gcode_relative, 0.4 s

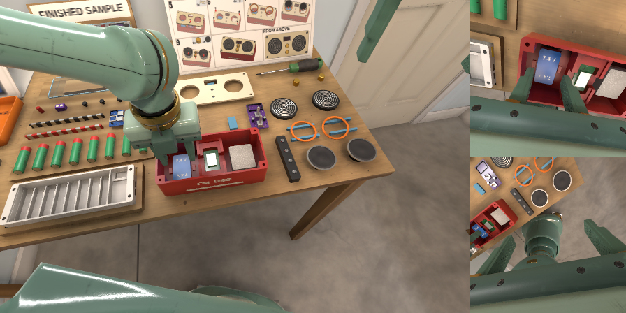R 452 -159 288, 0 0 -100, 0 -100 0, 110. L 393 164 68, 0 0 -100, 34 -94 0, 43. Base. Camera 183 12 446, 52 9 -85, 17 -99 0

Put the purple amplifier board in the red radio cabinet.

T2 G91 G1 X0.1 Y-0.3 Z14.9
